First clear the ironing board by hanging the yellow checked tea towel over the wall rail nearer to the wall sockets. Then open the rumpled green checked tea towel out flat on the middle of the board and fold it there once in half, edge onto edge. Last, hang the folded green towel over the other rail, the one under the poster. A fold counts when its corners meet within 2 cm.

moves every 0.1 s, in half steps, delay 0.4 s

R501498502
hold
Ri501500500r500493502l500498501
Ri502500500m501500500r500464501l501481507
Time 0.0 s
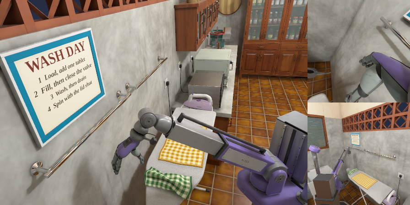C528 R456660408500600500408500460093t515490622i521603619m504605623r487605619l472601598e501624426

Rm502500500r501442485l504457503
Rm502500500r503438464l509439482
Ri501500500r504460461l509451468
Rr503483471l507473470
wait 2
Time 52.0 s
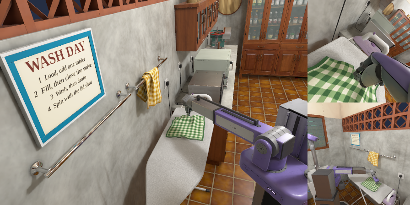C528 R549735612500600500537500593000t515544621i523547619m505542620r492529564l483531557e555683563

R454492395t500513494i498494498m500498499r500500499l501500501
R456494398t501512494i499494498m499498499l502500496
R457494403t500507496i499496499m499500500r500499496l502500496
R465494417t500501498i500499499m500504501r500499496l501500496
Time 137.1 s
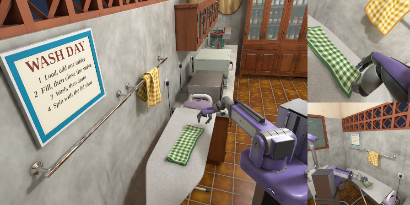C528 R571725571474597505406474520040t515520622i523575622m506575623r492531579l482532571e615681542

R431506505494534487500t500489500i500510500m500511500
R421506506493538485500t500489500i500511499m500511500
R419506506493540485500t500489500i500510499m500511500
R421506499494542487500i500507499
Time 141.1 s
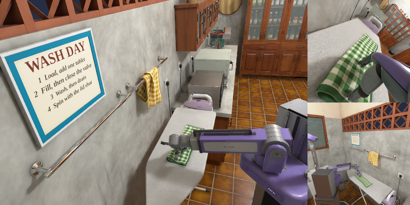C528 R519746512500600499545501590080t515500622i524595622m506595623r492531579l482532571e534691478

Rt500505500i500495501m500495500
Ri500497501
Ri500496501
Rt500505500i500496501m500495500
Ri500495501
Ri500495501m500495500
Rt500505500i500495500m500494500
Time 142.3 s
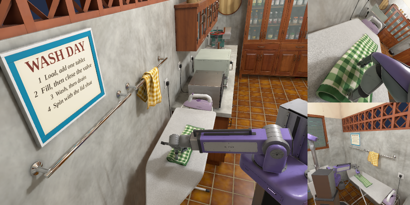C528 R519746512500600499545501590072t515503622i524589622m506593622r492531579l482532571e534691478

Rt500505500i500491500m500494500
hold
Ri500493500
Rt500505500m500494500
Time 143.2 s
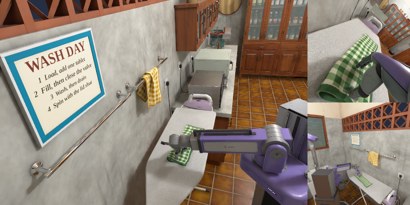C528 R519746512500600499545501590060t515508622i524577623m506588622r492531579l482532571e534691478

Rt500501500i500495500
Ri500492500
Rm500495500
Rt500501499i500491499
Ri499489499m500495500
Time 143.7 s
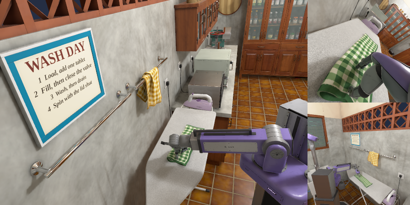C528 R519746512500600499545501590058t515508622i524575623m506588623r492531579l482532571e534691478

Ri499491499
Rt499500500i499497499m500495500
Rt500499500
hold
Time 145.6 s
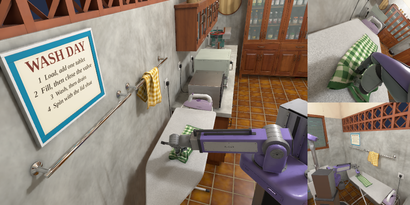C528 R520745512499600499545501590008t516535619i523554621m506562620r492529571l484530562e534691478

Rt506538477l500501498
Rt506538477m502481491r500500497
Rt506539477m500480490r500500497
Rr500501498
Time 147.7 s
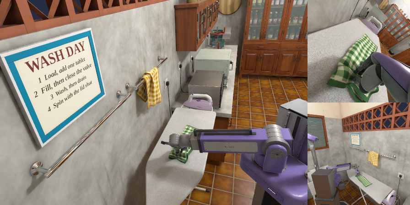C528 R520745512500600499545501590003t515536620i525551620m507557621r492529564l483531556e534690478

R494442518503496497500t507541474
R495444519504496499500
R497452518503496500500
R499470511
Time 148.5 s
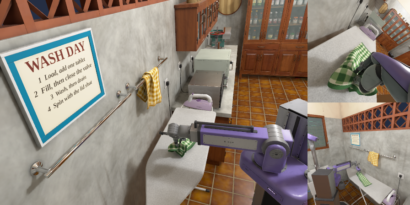C528 R518727517500600501542499591002t515536620i525551620m505557622r492529564l483531556e533676481

hold
hold
R503500500
hold
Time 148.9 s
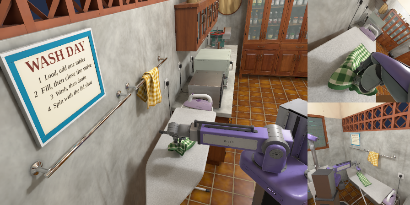C528 R518727517500600501542499591002t515536620i525551620m505557622r492529564l483531556e533676481

R501500502
hold
hold
hold
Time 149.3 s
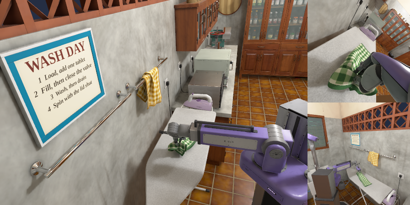C528 R518727517500600501542499591002t515536620i525551620m505557622r492529564l483531556e533676481

hold
R498482507502498499500
R495466512502496499500
R493452519502496499500
R491446523503496500500
R489442525503494500500
R489442525503494500500
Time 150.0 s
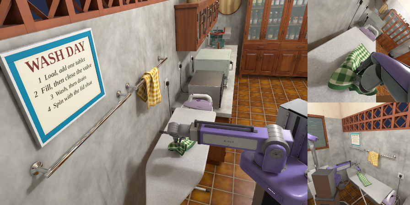C528 R518725518501600501541498591002t515536620i525551620m505557622r492529564l483531556e533673482

R489440525503494497500
R489442525503494497500
R491448521
R493458516503496500500
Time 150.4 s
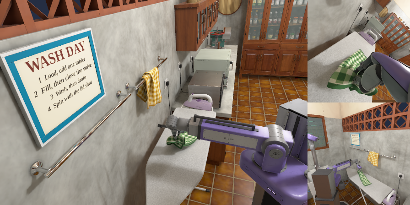C528 R516714523501600503538497593002t515537620i525551620m505557622r492529564l483531556e531665485

R498476510
hold
hold
hold
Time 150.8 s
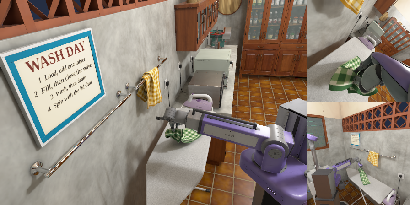C528 R514703528502600504535496594002t515537620i525552620m505557622r492529564l483531556e529656489

hold
R496476498503494500500
R489452496507488499500
R485426494512482498500
R481410493516478497500m499478487
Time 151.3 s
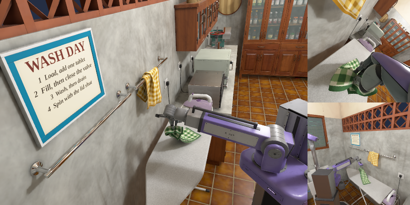C528 R514701529502600505534495594002t515537620i525552620m505557622r492529564l483531556e530656489

R479402491517476499500
R478400490517474499500
R477396488520472499500
R475396482521472500500m498478487
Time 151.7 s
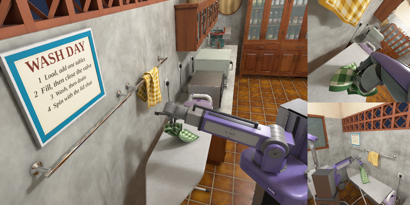C528 R511689528502599511524489596002t516537620i525552620m505557622r492529564l483531556e530646485

R474396478523472502500
R471396472524470504500
R470400468524470506500
R471402462525470508500
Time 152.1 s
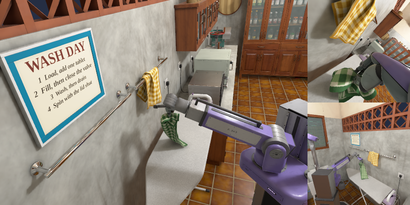C528 R506669527500597523506477597001t516537620i525552620m506556622r492529564l483531556e531633479

R469406460526470509500
R469408460526468509500m498478486
R469408460526468509500
R472408461526470509500
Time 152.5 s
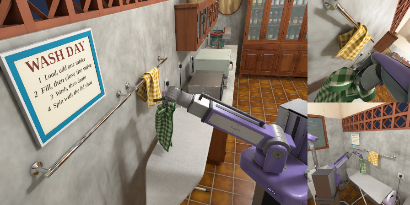C528 R500648521491592537488462592001t517538620i525552620m506556622r492529564l483531556e534622470

R469408460526470512500
R468406459526470512500
R467402457527470514500
R468400459526470515500
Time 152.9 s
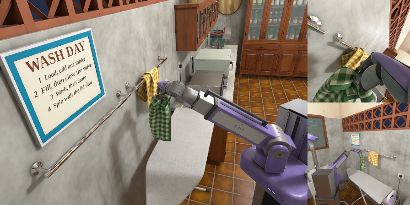C528 R493629514477584550472445579001t517538620i526553621m506556622r492529564l483531556e537614463

R469398460524472516500
R469396460523474518500
R468396462521476519500
R468396462521476522500
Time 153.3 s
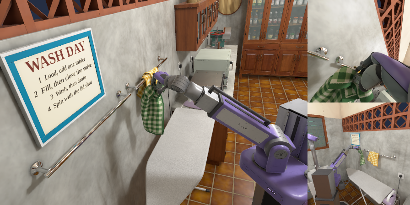C528 R486609505460572557462430561000t518539620i526553621m506556622r492529564l483531556e540606458

R469398463519478523500
R469396463516480523500
R469394463516480523500
R469394463518478524500
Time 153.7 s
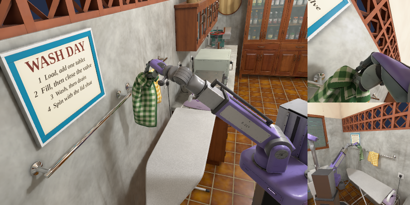C528 R479587497442557558462418543000t518539619i526554621m506555622r492529564l483531556e540596456

R469394463519478523500
R468396465518480521500
R463402468516480523500
R457410474514480522500
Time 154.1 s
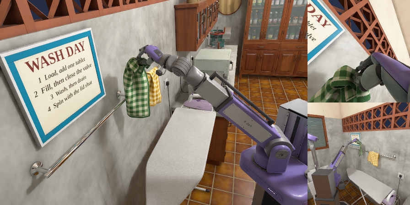C528 R472565489427541555470409528000t519540619i526554621m506555622r492529564l483531556e537586455

R446424482512482521500
R440438488513486518500
R435454494510488515500
R436464499507490512500
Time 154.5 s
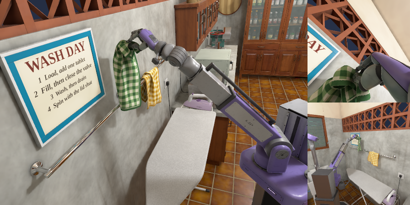C528 R464544482415524548480403513000t519540619i526554621m506555622r492529564l483531556e530575456

R437474503505492512500
R441480505503494510500
R447486505504496507500
R453488506502496506500
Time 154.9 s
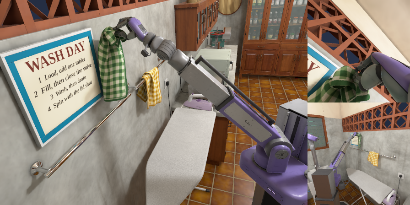C528 R451532480409511541490401505000t519540619i526555621m505555622r492529564l483531556e518570459

R471492503
hold
R498498501501500502500
hold
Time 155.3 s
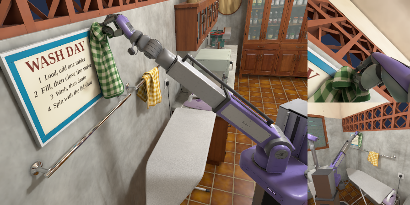C528 R439528480408505538495400502000t519540619i526555621m505555622r492529564l483531556e506569462

hold
hold
hold
hold
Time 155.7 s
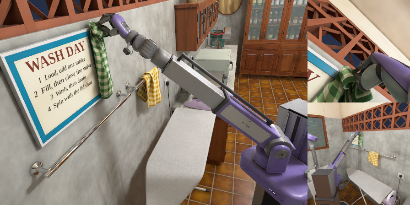C528 R437527480407504537497400502000t519540619i526555621m505555622r492529564l483531556e505569462

hold
hold
hold
hold
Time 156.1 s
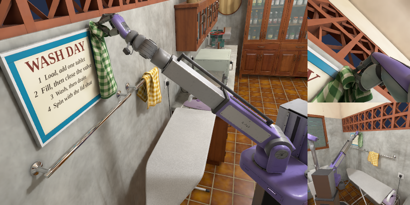C528 R437527480407504537497400501000t519540619i526555621m505555622r492529564l483531556e505569462

hold
hold
hold
hold
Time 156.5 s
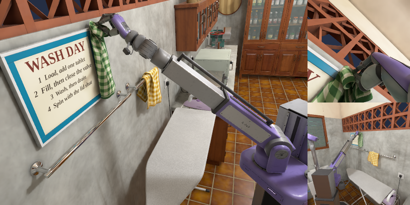C528 R437527480407504537497400501000t519540619i526555621m505555622r492529564l483531556e505569462

hold
R497502503491506502500
R497506503483512504500
R495510504475516508500
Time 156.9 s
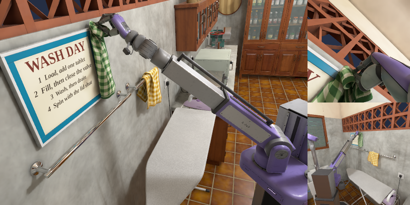C528 R437527480407504537497400501000t519540619i526555621m505555622r492529564l483531556e505569462

R495512504471518509500
R495512507468522509500
R497512505468522509500
R495512507472520508500t504537475
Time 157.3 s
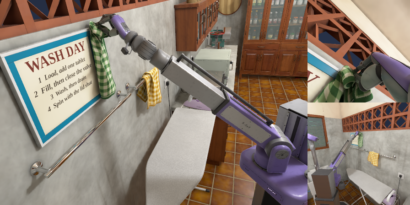C528 R437528481409505542500401512000t519540619i526555621m505556622r492529564l483531556e503569458

R494512505478516505500
R494508505487512503500m499477486
R495504504493506501500
hold
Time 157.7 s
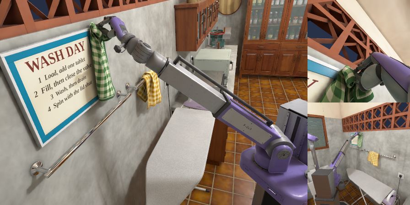C528 R437530481415510552508405532000t518540619i526554621m506556623r492529564l483531556e499568449

hold
hold
hold
hold
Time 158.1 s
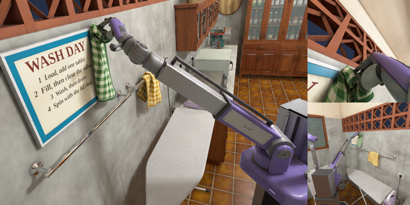C528 R437531481417512555511408537000t518540619i526554621m505557623r492529564l483531556e497568447

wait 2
R495500507508506494500
R498498507517510489500
R499498508527512485500
R501496510530514483500
R502494512531516481500
R502494509531516481500
R501494507528514484500
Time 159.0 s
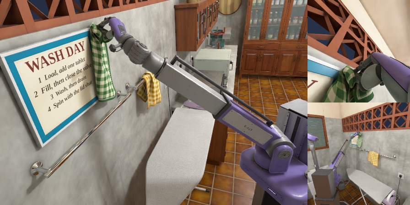C528 R437531482420511559508405529000t518540619i526554621m505556623r492529564l483531556e497568447

R502496506524510488500
R502498506515506493500
hold
hold
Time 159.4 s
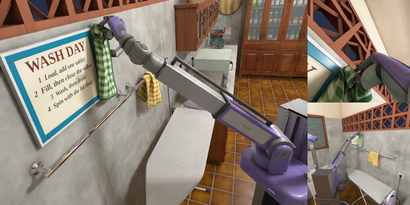C528 R438529483428507569497400507000t519540619i526555621m505555622r492529564l483531556e497569449

hold
hold
hold
hold
